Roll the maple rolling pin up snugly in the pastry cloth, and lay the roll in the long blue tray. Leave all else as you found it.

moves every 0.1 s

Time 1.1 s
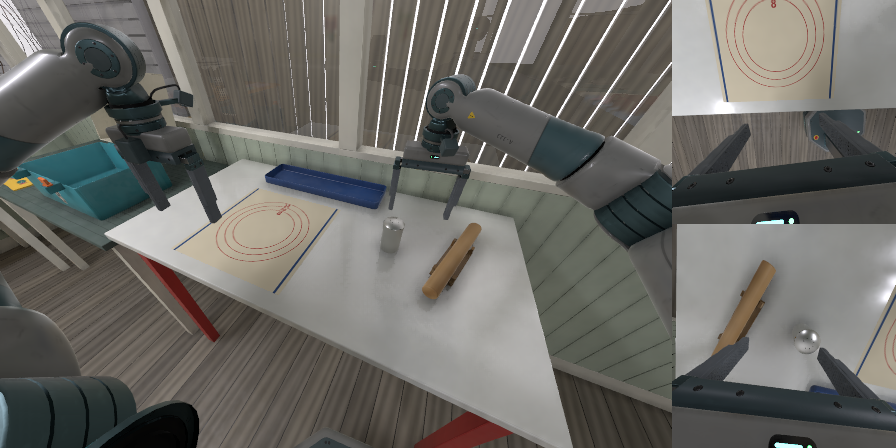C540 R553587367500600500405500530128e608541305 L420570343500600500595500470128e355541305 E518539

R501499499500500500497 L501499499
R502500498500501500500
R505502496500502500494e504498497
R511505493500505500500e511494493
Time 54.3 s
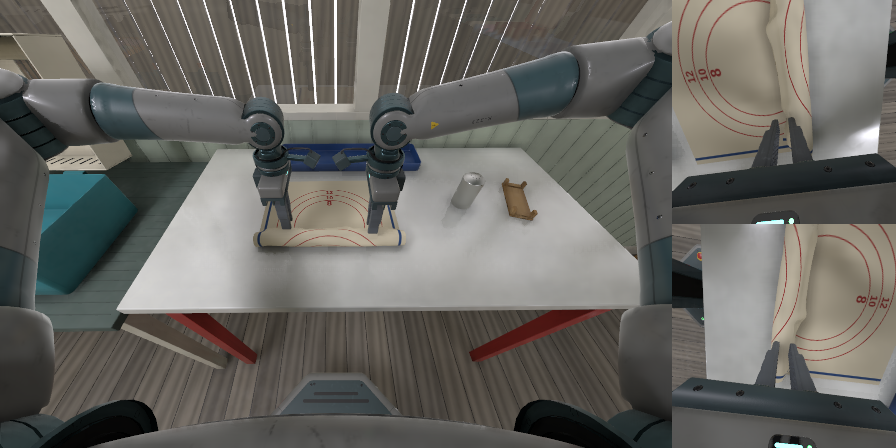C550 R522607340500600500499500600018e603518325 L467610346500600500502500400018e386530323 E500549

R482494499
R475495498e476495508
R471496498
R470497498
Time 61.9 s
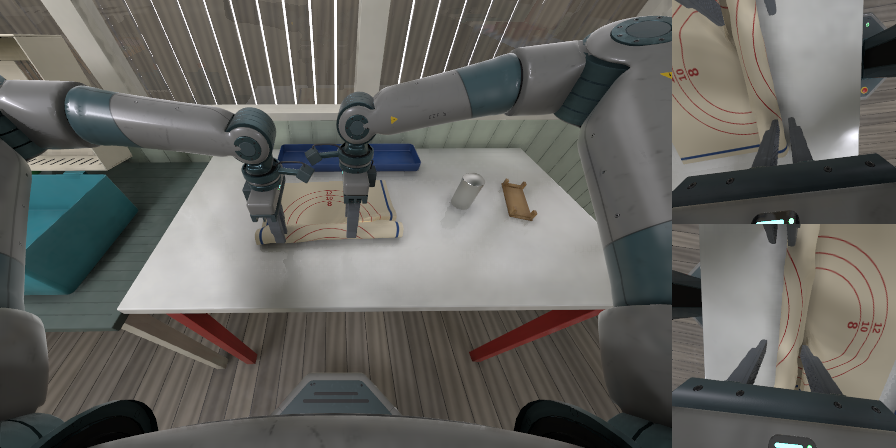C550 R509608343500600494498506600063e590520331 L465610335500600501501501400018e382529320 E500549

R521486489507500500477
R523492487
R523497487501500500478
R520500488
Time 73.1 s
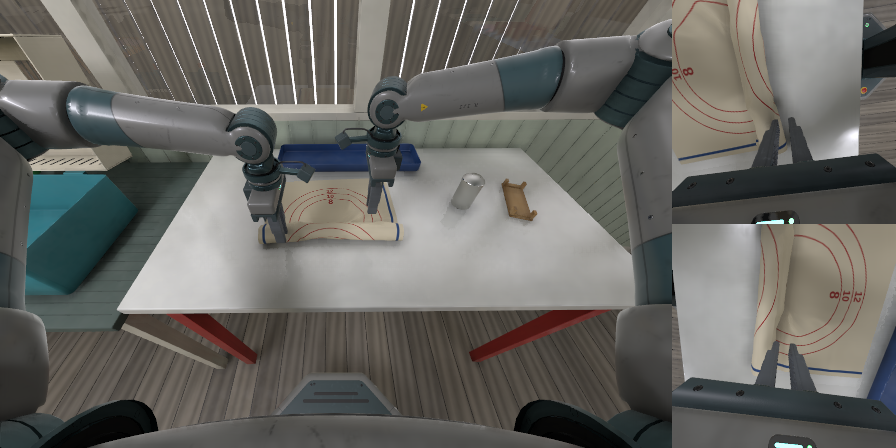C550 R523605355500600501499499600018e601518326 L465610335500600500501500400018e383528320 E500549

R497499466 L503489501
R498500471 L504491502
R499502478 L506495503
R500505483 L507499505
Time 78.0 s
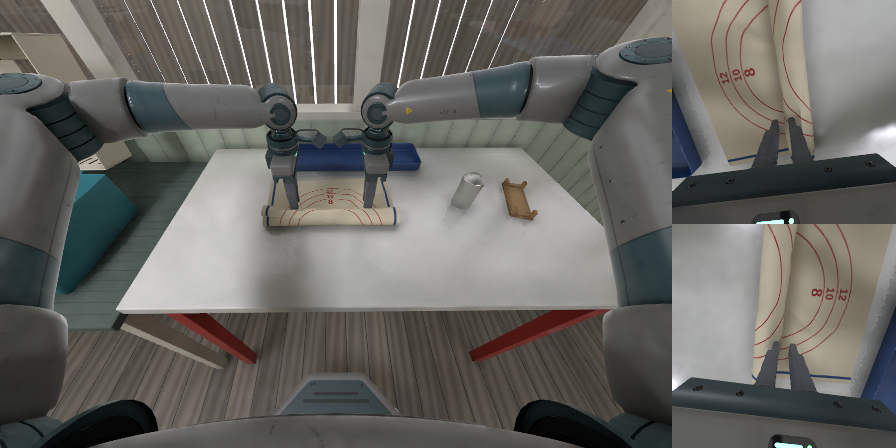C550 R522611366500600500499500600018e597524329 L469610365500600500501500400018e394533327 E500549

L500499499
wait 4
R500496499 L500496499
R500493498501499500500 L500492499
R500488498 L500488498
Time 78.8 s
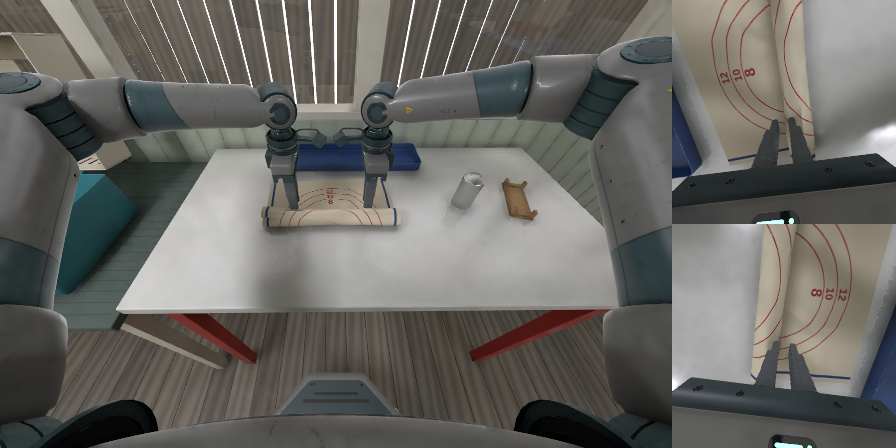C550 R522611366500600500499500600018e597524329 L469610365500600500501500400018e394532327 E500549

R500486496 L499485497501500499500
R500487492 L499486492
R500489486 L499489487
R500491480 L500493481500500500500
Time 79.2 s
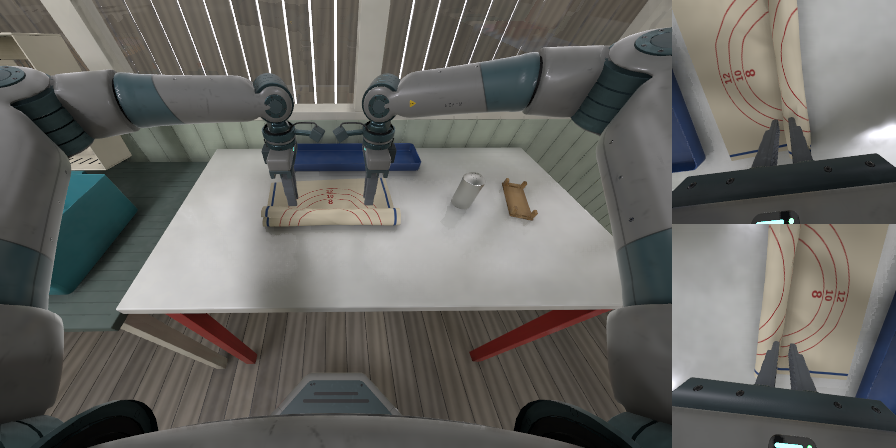C550 R522606364500600501499499600018e598521328 L469606363501600501501501400018e392530326 E500549

R500493475 L501495478
R500497473 L502497477
R500500473 L501499477
R501503477 L500502479e497498498
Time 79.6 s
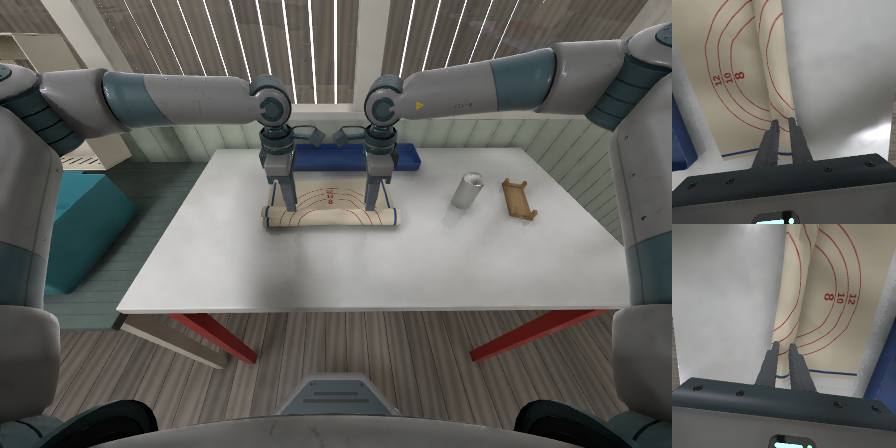C550 R522605357500600501498499600018e600520327 L470605356501600501501501400018e390530325 E500549

R501504480 L499504482
R501505486 L500506487
R500506491 L500506491
R500506495 L501506495
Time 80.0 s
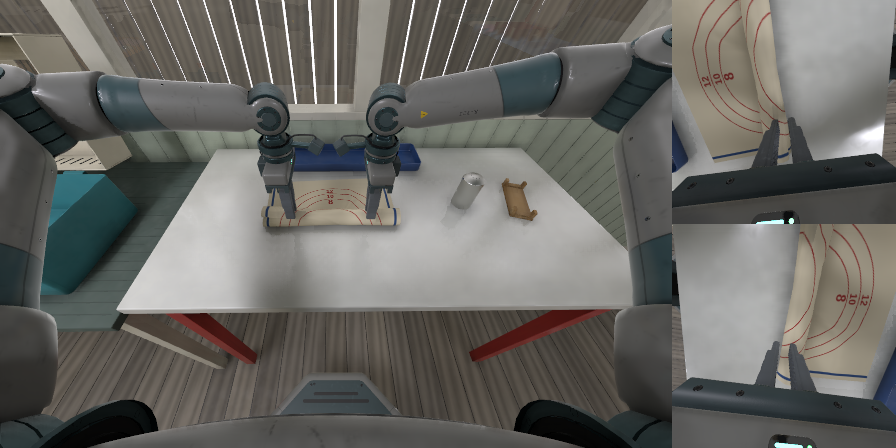C550 R522607352500600501498499600018e601520326 L469606352501600501501501400018e389529324 E500549

R501505497 L501505496
L501504497
hold
hold
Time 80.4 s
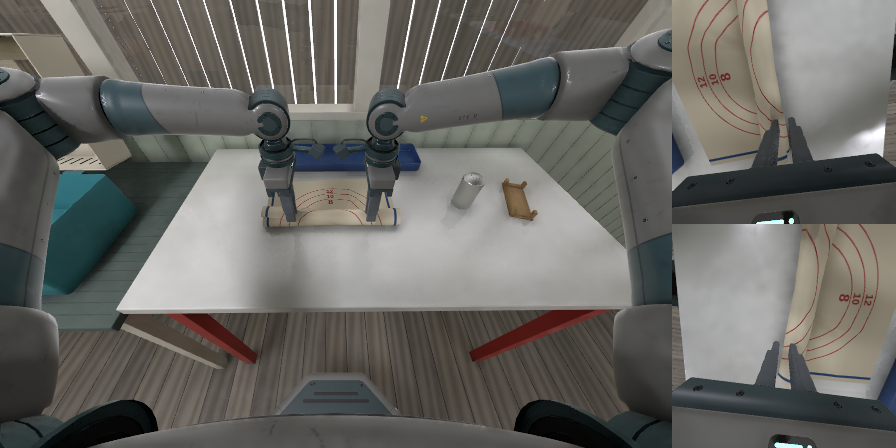C550 R522608351500600501498499600018e602521327 L470608351501600501501501400018e389530324 E500549

hold
R500500499
R500502499 L500502499
R500505499 L500505499
R500506499 L500506499
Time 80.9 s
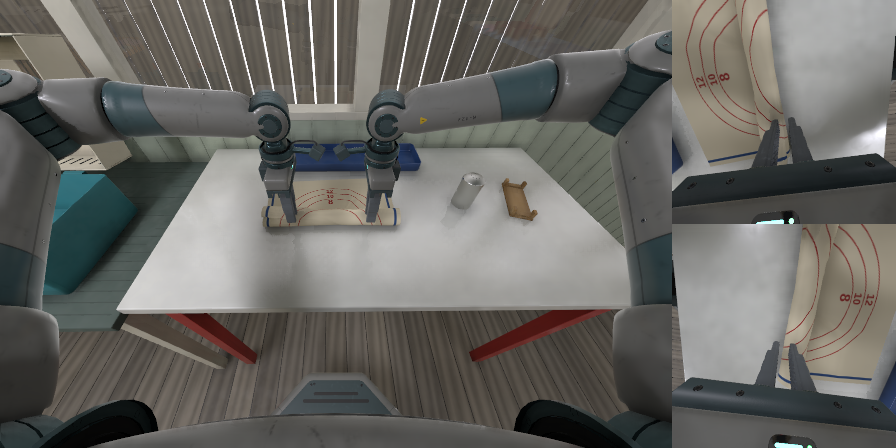C550 R522609351500600501498499600018e601521327 L470609351501600501501501400018e389531324 E500549

R500505500 L500505499
R500503502 L500503502
R500502505 L500503505
R500502508 L500502508
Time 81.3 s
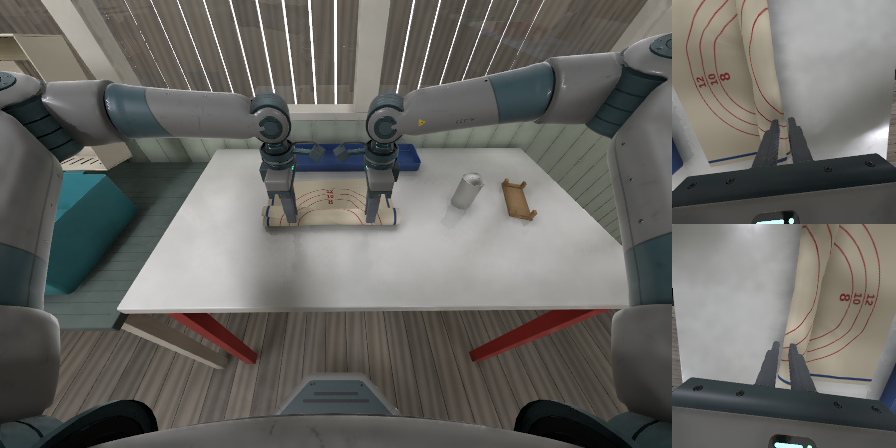C550 R522610352500600501498499600018e601522327 L470610352501600501501501400018e389532325 E500549

R500502511 L500501510
R500502512 L500501512
R500502514 L500502513
R500502514 L500503514
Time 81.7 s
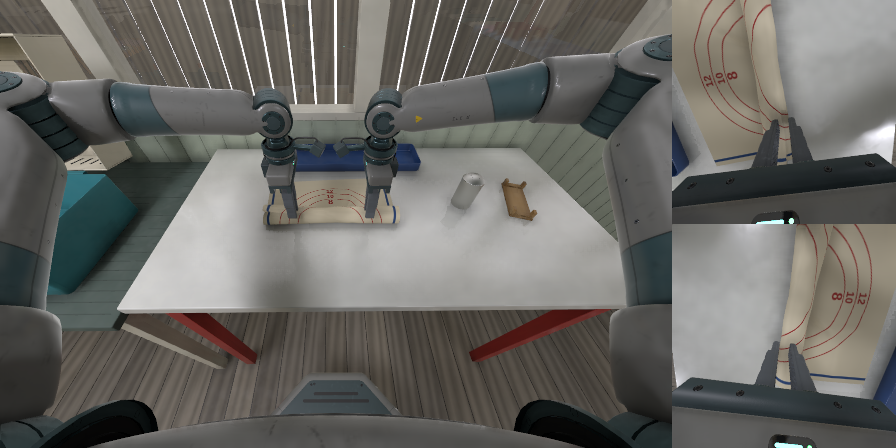C550 R522610357500600501499499600018e600523328 L469610356500600501501501400018e390532326 E500549

R500502515 L500502515
R500502515 L500502516
R500503516 L500502517
R500503517 L500502517
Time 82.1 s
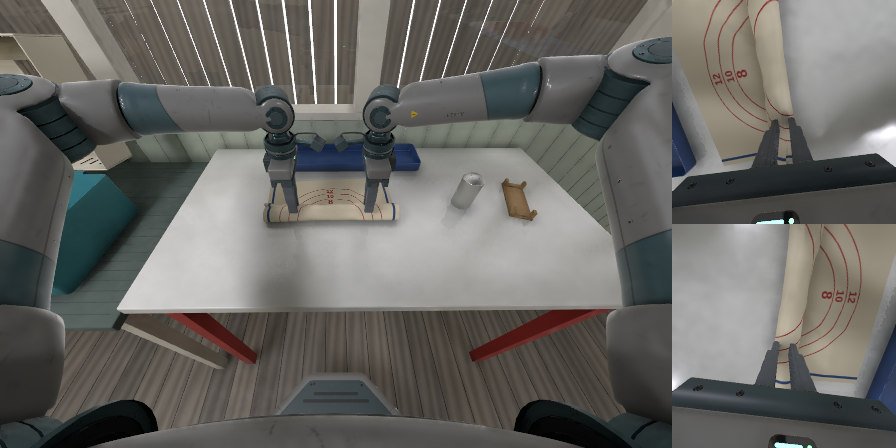C550 R522610362500600501498499600018e599524329 L469610361501600501501501400018e392533326 E500549

R500503518 L500501518
R500501517 L500500518
R500500517 L500501518
R500499517 L500501518
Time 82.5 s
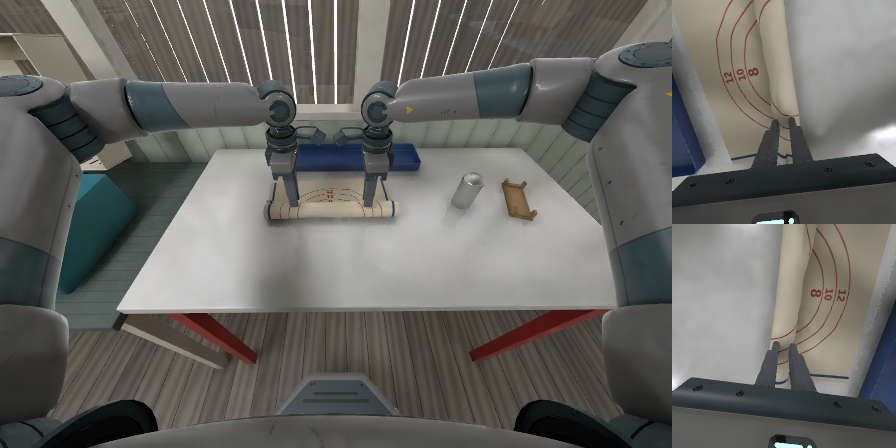C550 R522610367500600500498500600018e597525330 L469610367501600500501500400018e394533327 E500549

R500501517 L500502517
R500502517 L500502517
R501503516 L500502516
R501503516 L500502516
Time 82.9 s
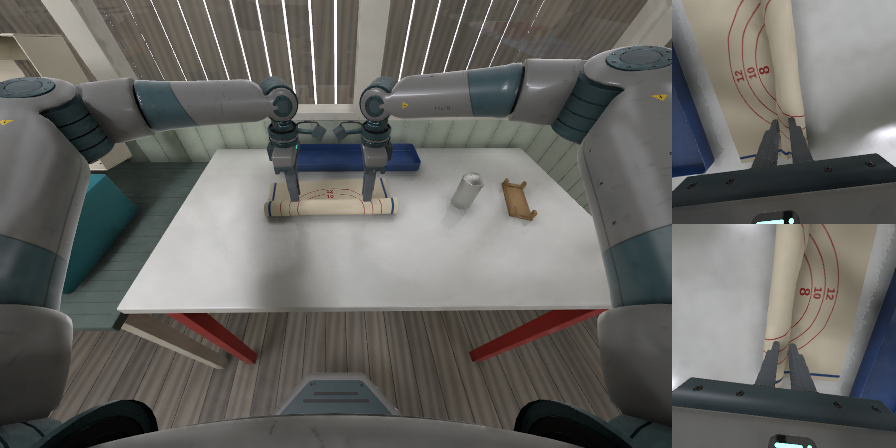C550 R522610372500600500498500600018e595526331 L469610372501600500501500400018e396534329 E500549

R501503515 L500503515
R501503514 L500503514
R501503513 L500503512
R501503511 L501503511
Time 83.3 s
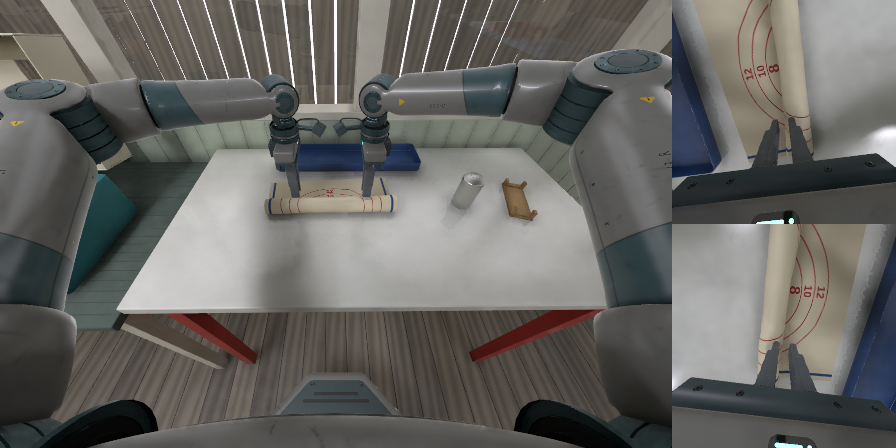C550 R522610378500600500498500600018e593527332 L469610377501600500501500400018e398535329 E500549

R501503509 L501502509
L500501506
R501502502 L500500503
hold
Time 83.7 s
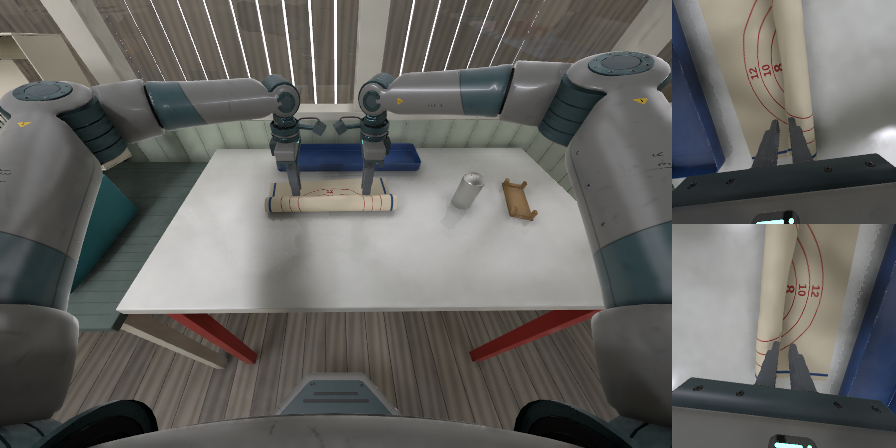C550 R522610379500600500499500600018e592528332 L469611379501600501501501400018e399536330 E500549

hold
L500498499
R500498498 L497495499
R501495498 L494491499
R501490498499499499500 L491488499
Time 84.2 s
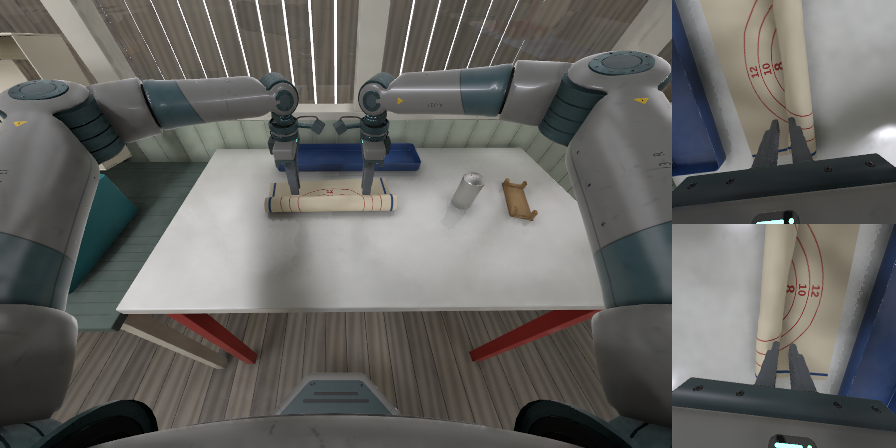C550 R522610379500600500499500600018e592528332 L468610379501600501501501400018e398535329 E500549

R501487497 L490486498500500501500
R501486494 L492486493
R501488489500500500500 L495488488
R502490483 L498491481
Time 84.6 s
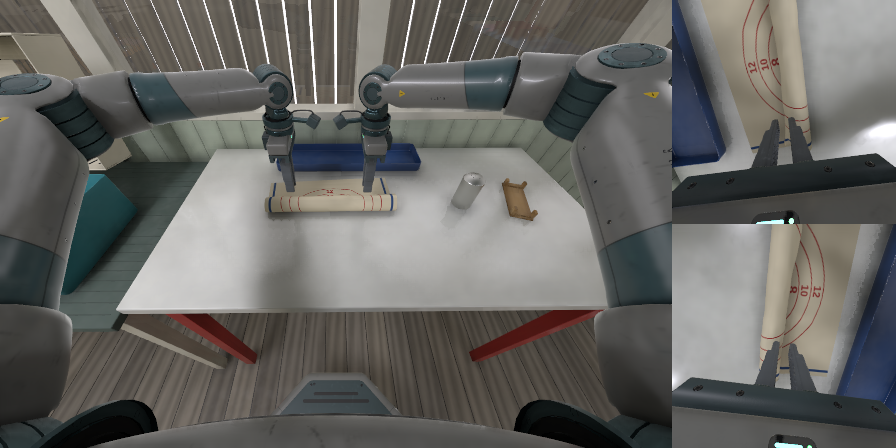C550 R522606377501600500498500600018e592526331 L466605377500600501501501400018e396533328 E500549

R502493478 L500494476
R501497475 L500497473
R500500474 L499501473
R500502476 L499503476e491500495
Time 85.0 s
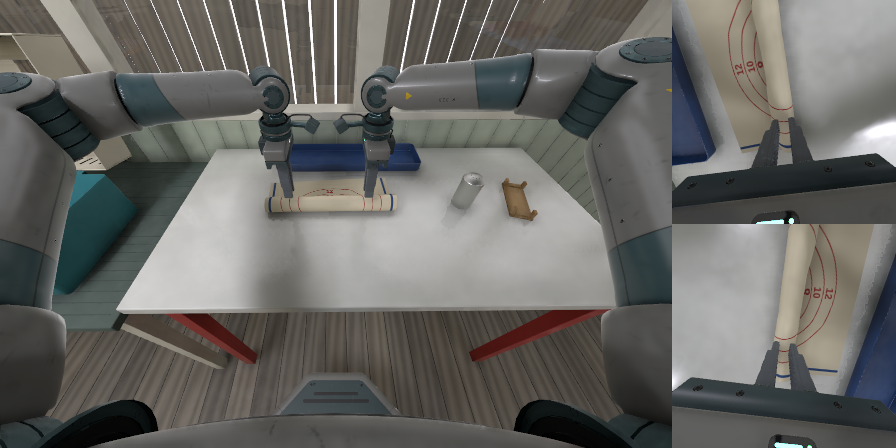C550 R522605370501600500498500600018e595524330 L465605369500600501501501400018e392532326 E500549

R500504480 L499505480
R500505485 L500505485
R500506490 L500505491
R500507494e499502501 L500505495
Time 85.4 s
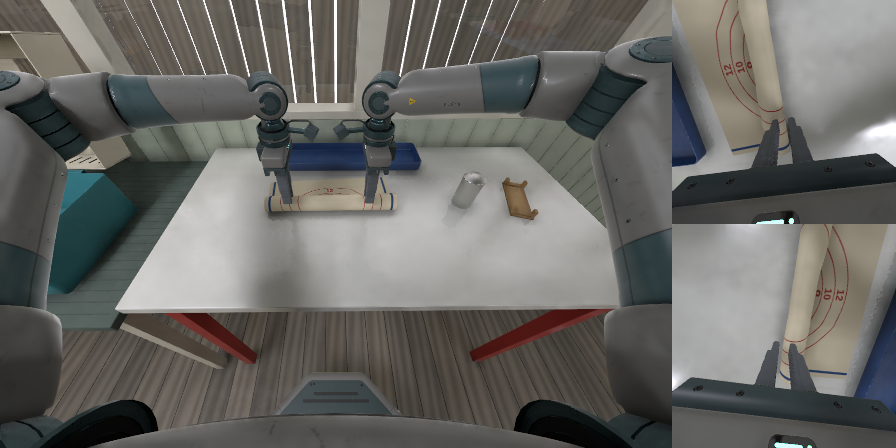C550 R522606366501600500498500600018e598524329 L465606365500600501501501400018e390532325 E500549

R500506497 L500505497
R500504499
hold
hold
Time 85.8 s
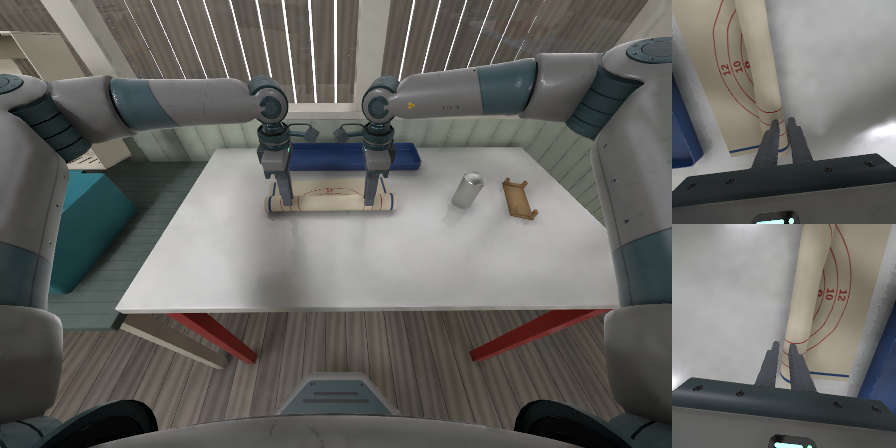C550 R522608365501600500498500600018e597524329 L465607365500600501501501400018e390533325 E500549

hold
L500500499
R501502499 L500502499
R501504499 L500505499
R501505499 L500505499
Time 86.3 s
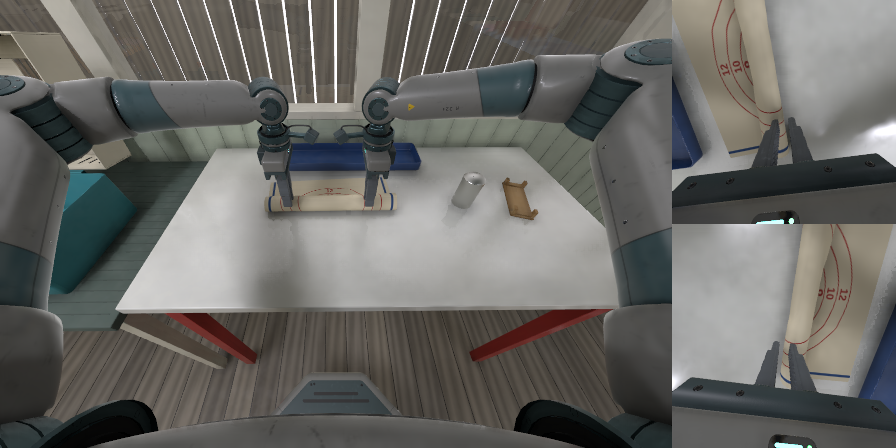C550 R523609366501600500498500600018e597524329 L465608365500600501501501400018e390533325 E500549

R500504499 L501504499
R500503502 L500502502
R500502505 L500502505
R500502508 L500501508
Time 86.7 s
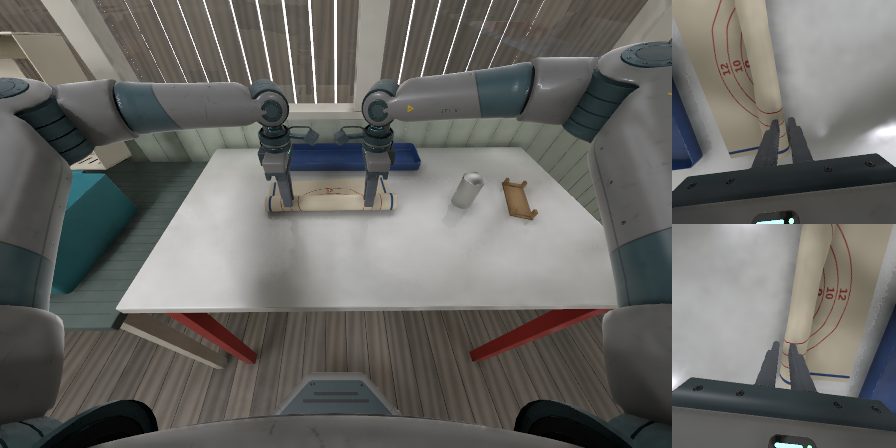C550 R523609367500600500498500600018e597525330 L465609366500600501501501400018e390534326 E500549

R500501511 L500501510
R500502512 L500501512
R500502513 L500501513
R500502514 L501501514
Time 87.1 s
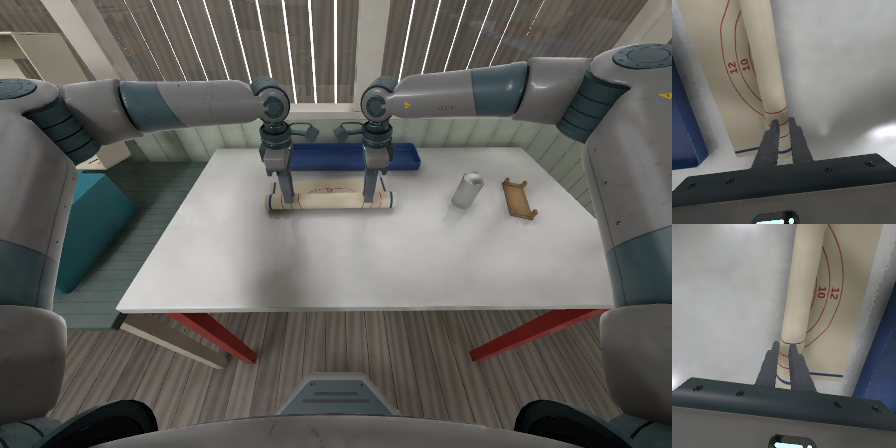C550 R522609371500600500498500600018e596526330 L465609370500600501501501400018e392534327 E500549

R500502515 L501502515
R500502516 L501502516
R500503517 L500502517
R500503517 L500502518
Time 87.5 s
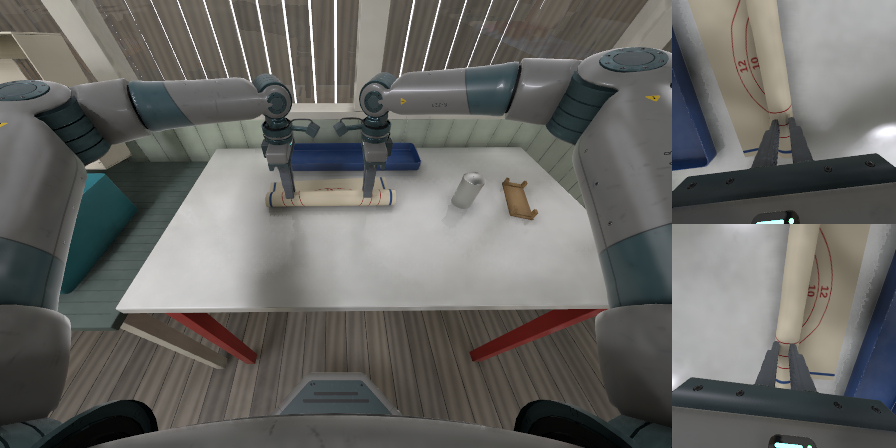C550 R522609376500600500498500600018e593527331 L465609375500600501501501400018e394535328 E500549

R500502517 L500501518
R500501517 L500500518500500500500
R500500518 L500500518
R500500518 L500501518
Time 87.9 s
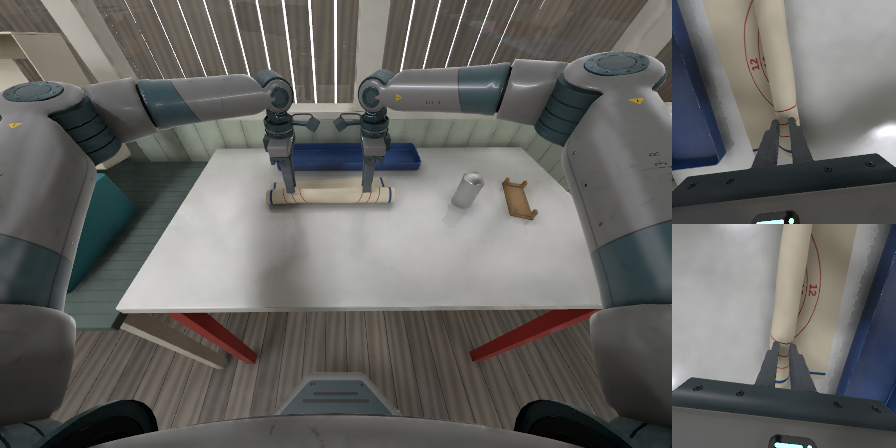C550 R522609382500600500498500600018e591528333 L465609381500600500501500400018e397536329 E500549

R500501518 L501501518
R501502517 L501501517
R501502516 L501501516
R501502516 L500502516
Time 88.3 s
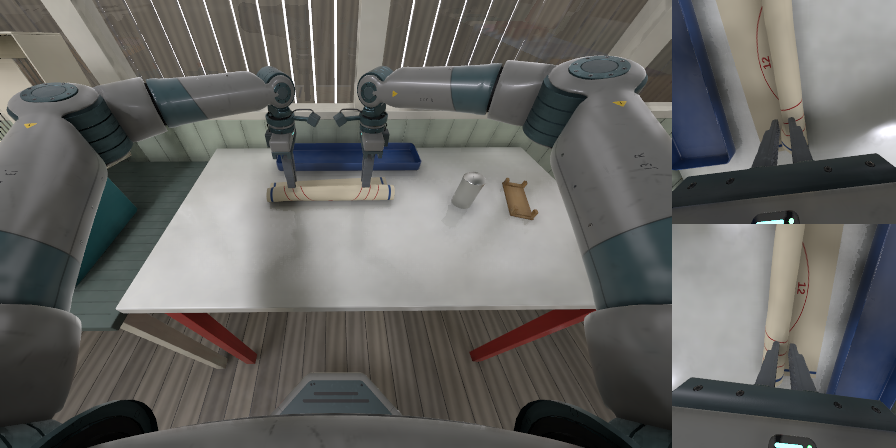C550 R522609388500600499498501600018e587530334 L465609387500600500501500400018e400537331 E500549

R501502515 L500502515
R501502514 L500503514
R501503513 L500502512
R501503511 L500502511
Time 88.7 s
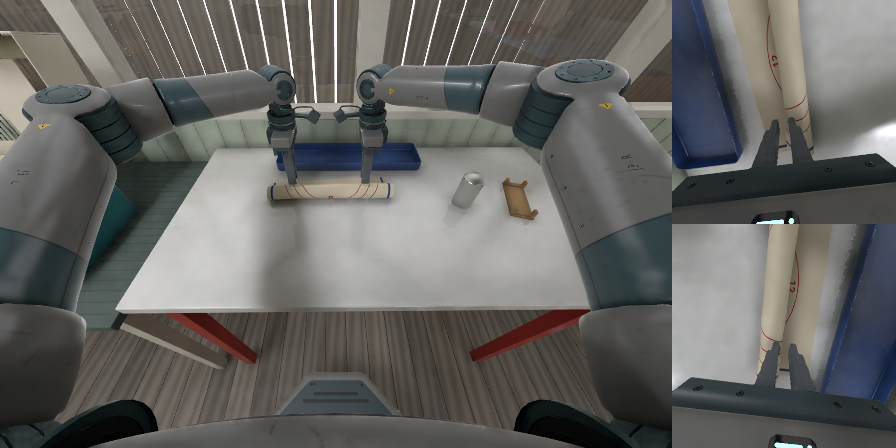C550 R522609392500600499498501600018e584531335 L465609391500600500501500400018e403538332 E500549

R500502509 L501502509
L501501506
hold
R501501500
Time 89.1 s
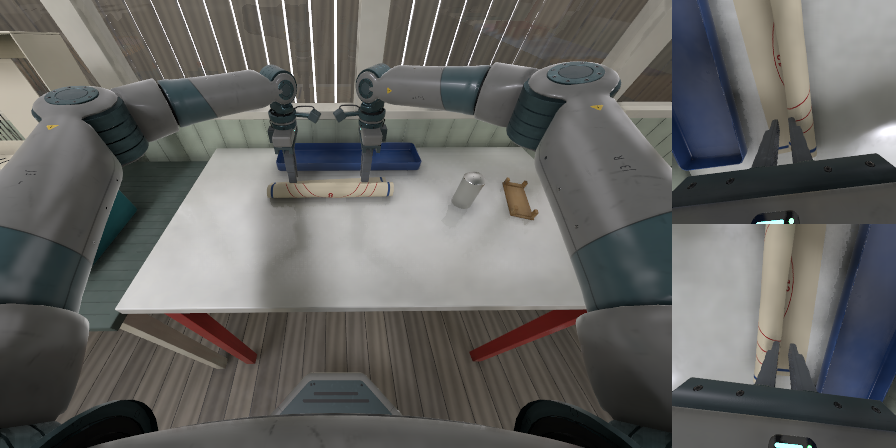C550 R522610394500600499498501600018e582531335 L465610393500600500501500400018e405538332 E500549

hold
hold
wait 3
R500497498 L500496499
R500493498 L501492498
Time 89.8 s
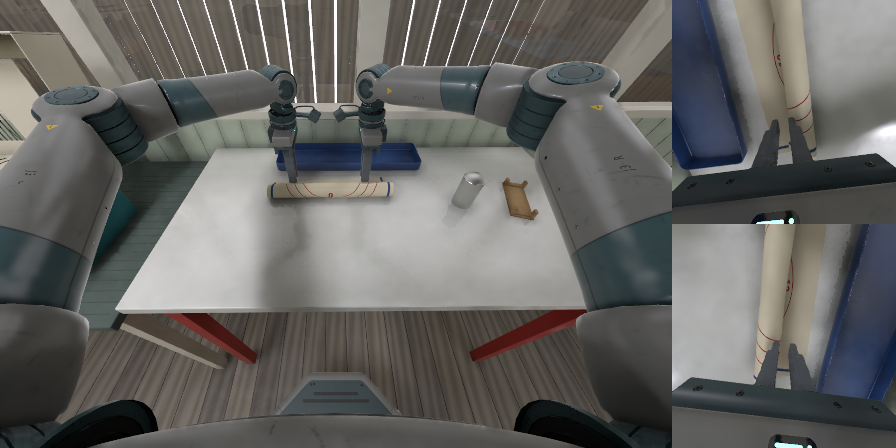C550 R522610394501600500498500600018e582532335 L465610393500600500501500400018e405538332 E500549

R499489498 L501487498
R499487497501501500500 L501484497
R499487493 L501485492
R500488488 L500487486
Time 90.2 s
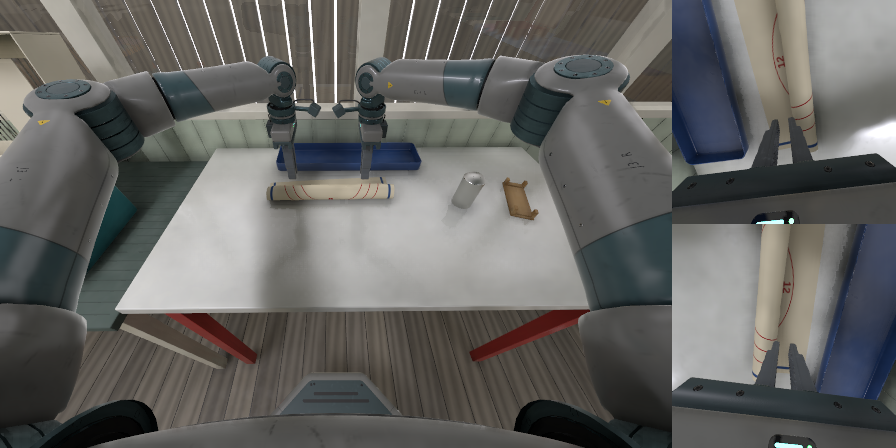C550 R522606393501600500499500600018e583530334 L465605392500600501501501400018e405536332 E500549

R500490482 L500491480
R501492477 L501493476e488494495
R501496474 L501496474
R501499474 L500499474
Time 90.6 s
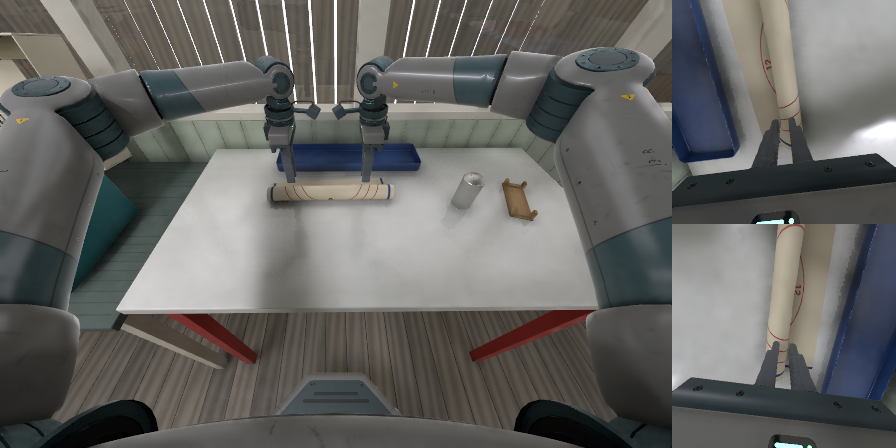C550 R522605387501600501499499600018e587527333 L465604385500600501501501400018e400535330 E500549

R501503476 L500503476
R500504480 L500505480
R500506485 L500506485
R500506490 L501506490
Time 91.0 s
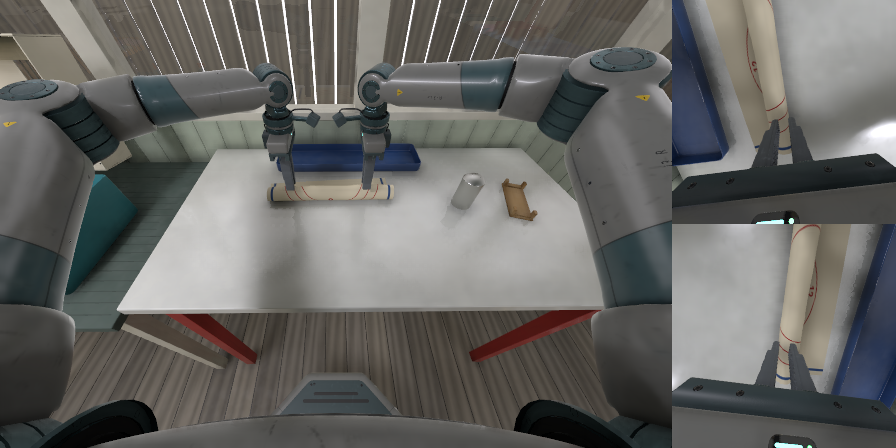C550 R522607381501600501499499600018e591527332 L465606379500600501501501400018e397535329 E500549

R500506494 L500506494
R500505497 L500505496
R501504498
hold
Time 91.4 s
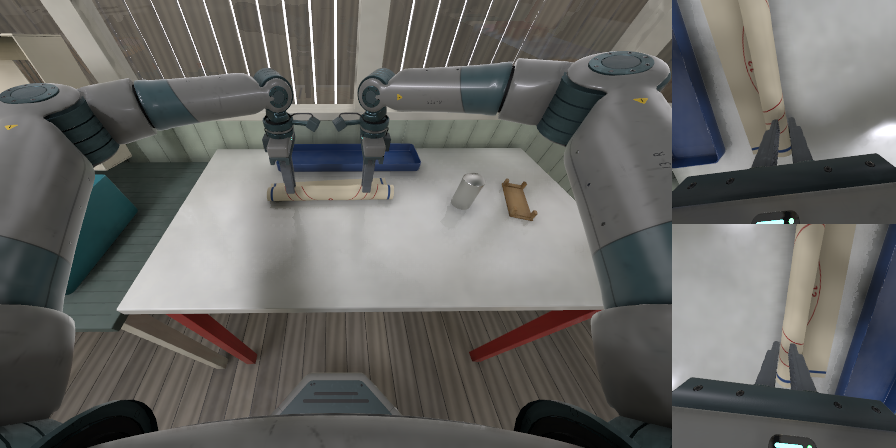C550 R522608380501600500499500600018e591528332 L465608378500600501501501400018e396536328 E500549

hold
R500499499
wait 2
R500501499 L500501499
R500503499 L500504499
R500505499 L500505499
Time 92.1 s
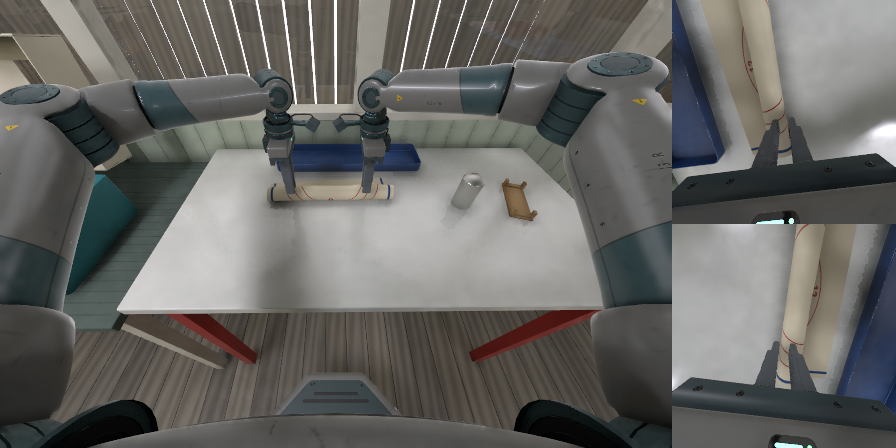C550 R522609380501600500499500600018e591528332 L465608378500600501501501400018e396537329 E500549

R500505499 L500505499
R500503500 L501503501
R500502503 L501502503
R500502506 L501501507
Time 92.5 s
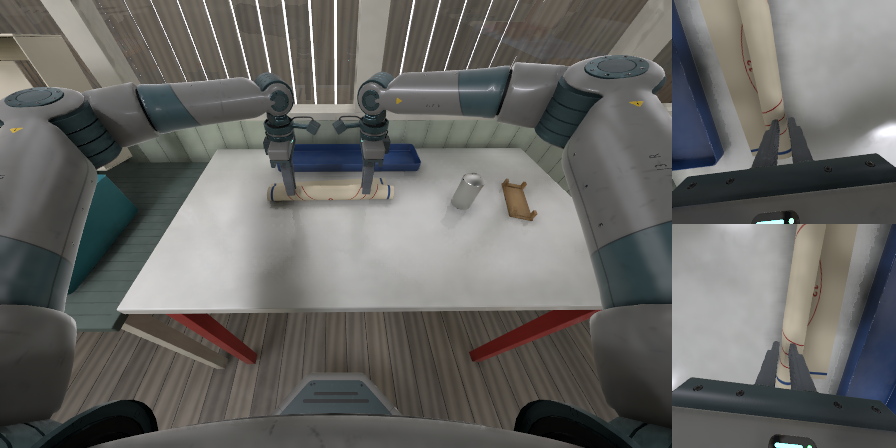C550 R522610380501600501499499600018e591529332 L465610379500600501501501400018e396538329 E500549

R500501510 L500501510
R500501512 L500501512
R500501513 L500501513
R501501514 L500501514
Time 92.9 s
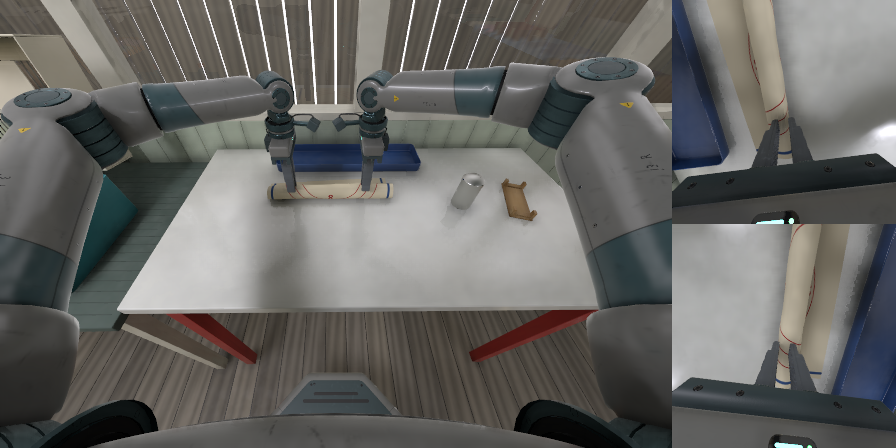C550 R522610384501600501499499600018e589530333 L465610382500600501501501400018e398538330 E500549

R501501515 L500501515
R500502516 L500501515
R500502516 L501502516
R500501517 L501501517
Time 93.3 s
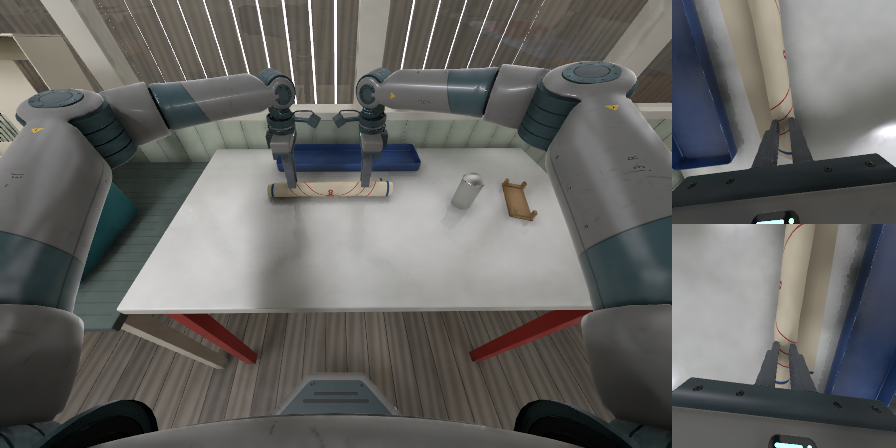C550 R522610389501600500499500600018e586531334 L465610388500600500501500400018e401539331 E500549

R500501517 L500501517
R500501518 L500502518
R500501519 L500502519
R501501519 L500501519
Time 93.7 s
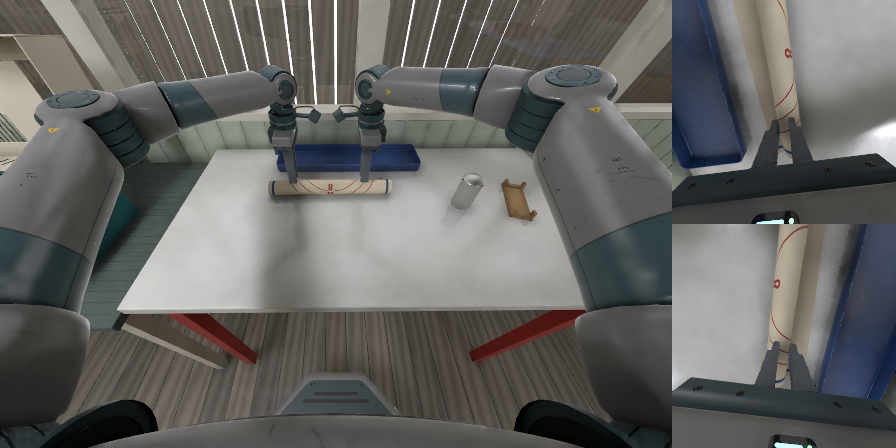C550 R522610395500600500499500600018e582533336 L465610394500600500501500400018e405540333 E500549

R501502518 L500501518
R501501517 L500502517
R501501517 L501502517
R500501516 L500502516
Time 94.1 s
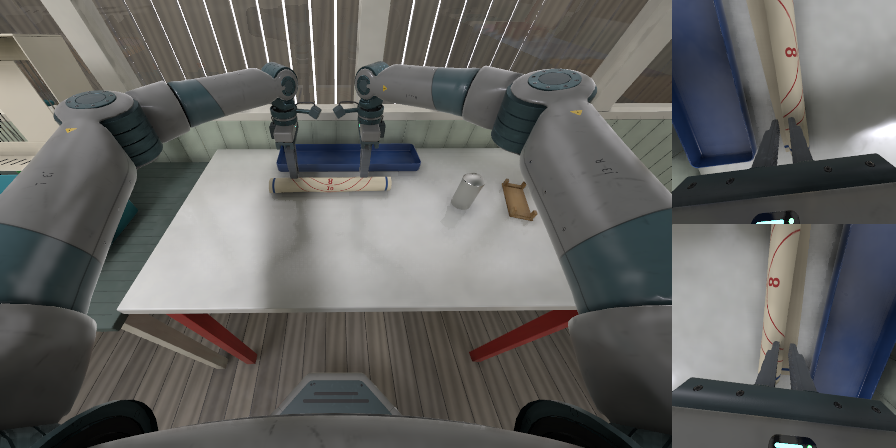C550 R522610400500600500499500600018e577534337 L465610399500600500501500400018e410540334 E500549

R500501516 L501501515
R500501514 L500501514
R500501513 L500501513
R500501511 L500501512
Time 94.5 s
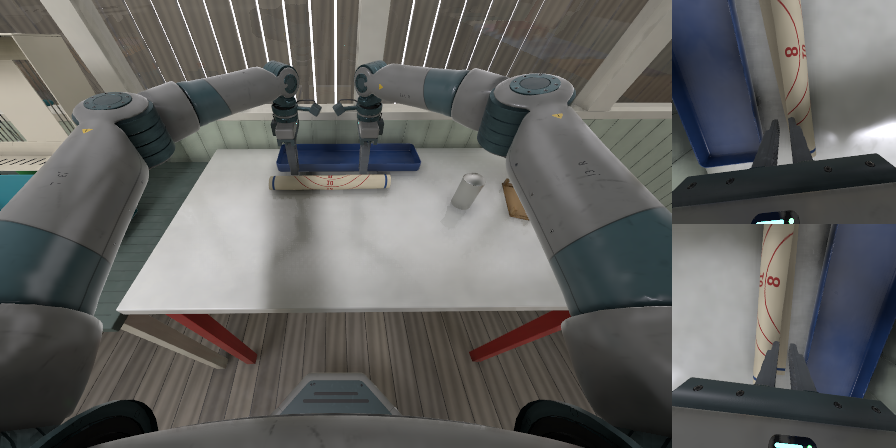C550 R522611406501600500499500600018e572536337 L465611404500600500501500400018e415541335 E500549

R500502510 L500501510
R500502507 L500501507
R500502504 L500501504
hold
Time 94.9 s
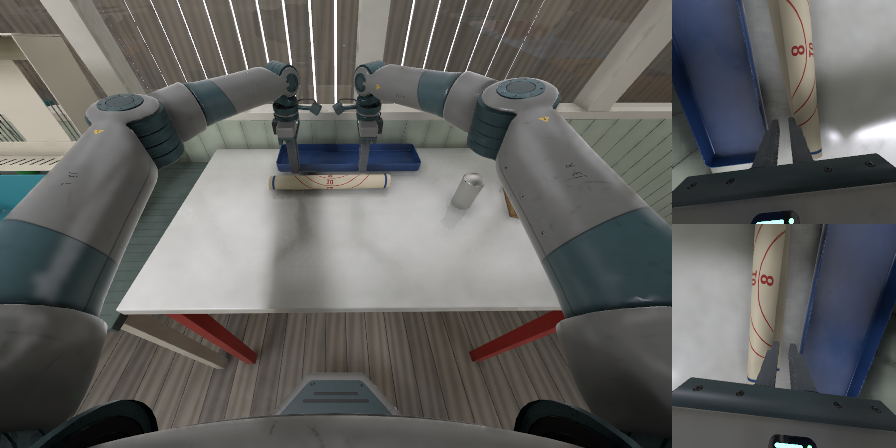C550 R522612409501600500499500600018e569537338 L465611408500600500501500400018e418542336 E500549

hold
hold
R500495498500500501500 L501495499
R500491498 L501491499500500499500
R500486498 L501487499
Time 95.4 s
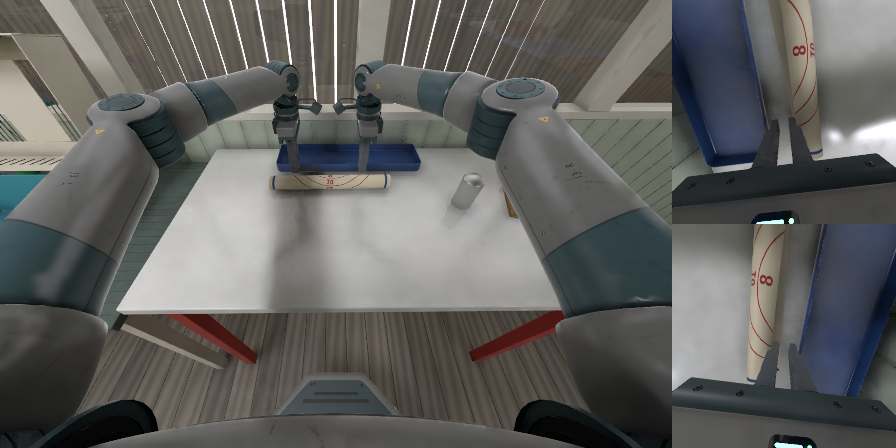C550 R521611409500600500499500600018e569537338 L465611408500600500501500400018e418542336 E500549

R500485497 L500485497
R500486491500499500500 L499486491
R501488484 L500488484
R502491476 L501490475
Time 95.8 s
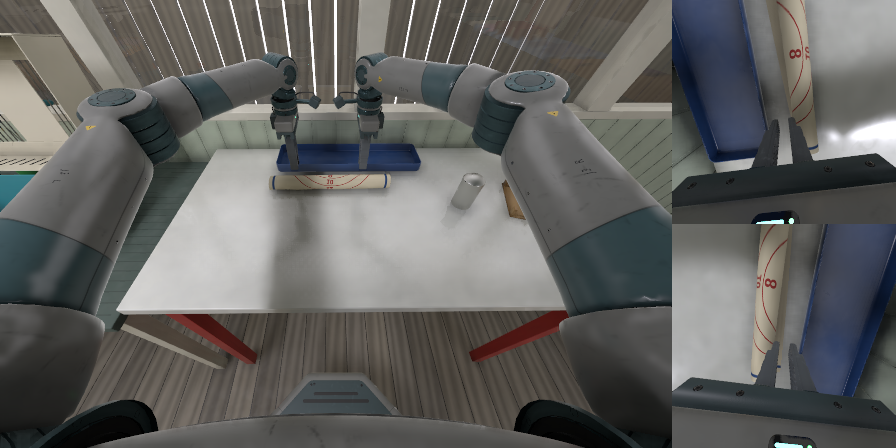C550 R521607407500600500498500600018e571534337 L465607406501600500501500400018e416540335 E500549

R502493470 L502491468
R501497467 L502494465
R500499468 L501497466e480497494
R500501471 L501500470
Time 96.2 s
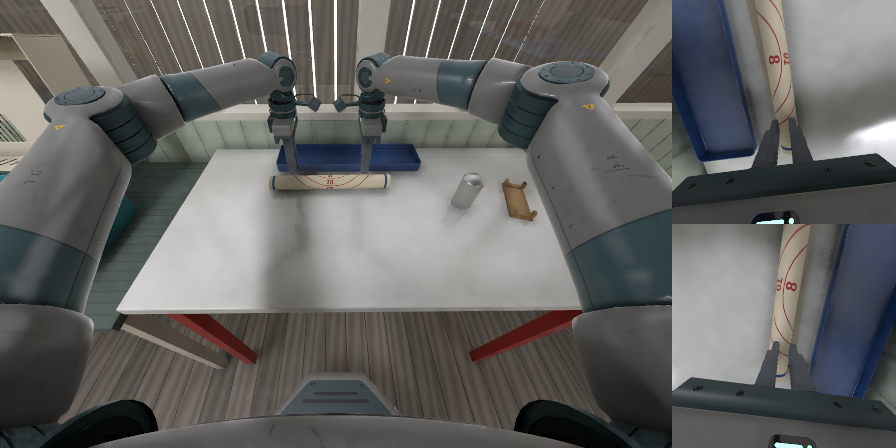C550 R522606399500600501498499600018e580531335 L466605398501600501501501400018e407538333 E500549

R500502475 L501502475
R500504481 L501504482
R500505487 L500506488
R500506492 L499507492
